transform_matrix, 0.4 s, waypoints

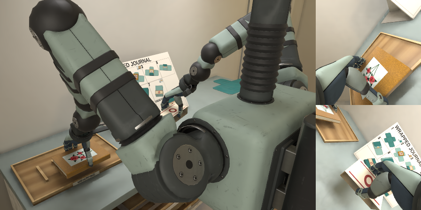R 448 -168 982, 0 0 -100, 97 24 0, 45, tips 12 9 105, 17 71 105, 3 62 105, -10 66 102. L 496 185 923, 0 0 -100, -100 -2 0, 81, tips 13 19 99, 18 -94 101, 3 -94 103, -11 -93 100. Base. Camera -163 450 1397, 68 -61 -40, -67 -75 0
right matrix: -0.245 0.970 -0.003 0.448 0.970 0.245 0.003 -0.168 0.004 -0.003 -1.000 0.982; gripper: 0.045; thumb: 0.012 0.009 0.105; index: 0.017 0.071 0.105; middle: 0.003 0.062 0.105; ring: -0.010 0.066 0.102
left matrix: 0.016 -1.000 0.003 0.496 -1.000 -0.016 -0.001 0.185 0.001 -0.003 -1.000 0.923; gripper: 0.081; thumb: 0.013 0.019 0.099; index: 0.018 -0.094 0.101; middle: 0.003 -0.094 0.103; ring: -0.011 -0.093 0.100
base: 0.000 0.000 0.000

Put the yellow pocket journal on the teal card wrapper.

right matrix: -0.195 0.981 0.000 0.448 0.981 0.195 -0.001 -0.172 -0.001 0.000 -1.000 0.981; gripper: 0.030; thumb: 0.013 0.015 0.105; index: 0.017 0.069 0.105; middle: 0.003 0.059 0.105
left matrix: -0.241 -0.971 -0.004 0.484 -0.971 0.241 -0.003 0.182 0.003 0.003 -1.000 0.924; thumb: 0.010 -0.002 0.104; index: 0.018 -0.081 0.104; middle: 0.004 -0.083 0.105; ring: -0.010 -0.086 0.102
